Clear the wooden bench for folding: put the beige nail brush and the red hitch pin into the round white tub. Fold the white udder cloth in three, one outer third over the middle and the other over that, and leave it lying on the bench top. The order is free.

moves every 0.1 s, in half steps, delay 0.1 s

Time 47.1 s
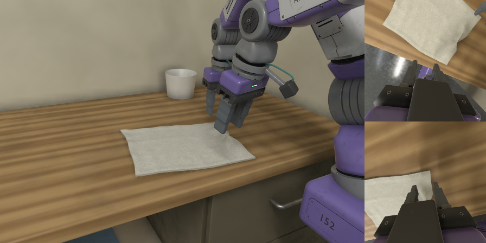C523 R529583463497600508595500531041e549477403 L528569405483596521578500562042e576489332

R497516515497500500500 L547556557504532502500
R497516512497500500500 L548558556504532502500e484534528
R499514511497500500500 L544552547503528500500e482536522
R499510508497500500500 L533540533503522500500e483532513
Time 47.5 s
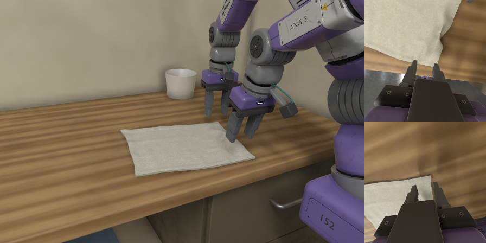C523 R528586466498600505595500531041e546480408 L538582417488596527591500541042e573495339

R496506505 L520524520503514500500e486522505
L509510508e491510502
R500500500
hold
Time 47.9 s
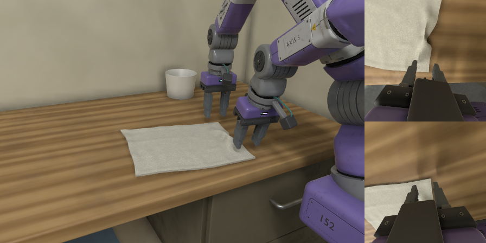C523 R528588467499600504595500531041e545482409 L543588422491595530595500530042e570500340

hold
R500502497 L498502497
R499506496 L495504496
R496508495 L494508495
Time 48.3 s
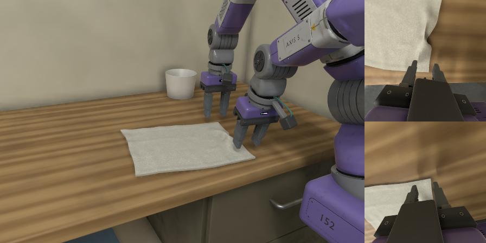C523 R528588467499600504595500531041e545481409 L543588422491595530595500531042e570500340

R498512497 L494512495
R498514497 L494512495
R496514495 L495512496
R498514497 L496512498
